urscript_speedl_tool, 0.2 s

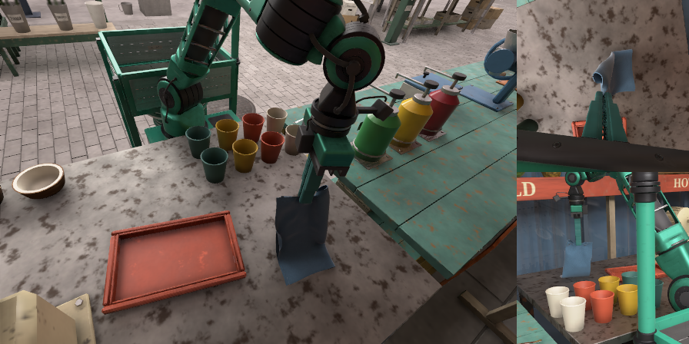R 135 380 325, 1 100 -3, 7 -3 -100, 3. Camera 558, 7 70 71, 100 -10 0

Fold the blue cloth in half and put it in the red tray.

speedl(in_tool([0.027, 0.060, -0.172, -0.02, 0.01, 0.67]), a=5)
rq_move(255)
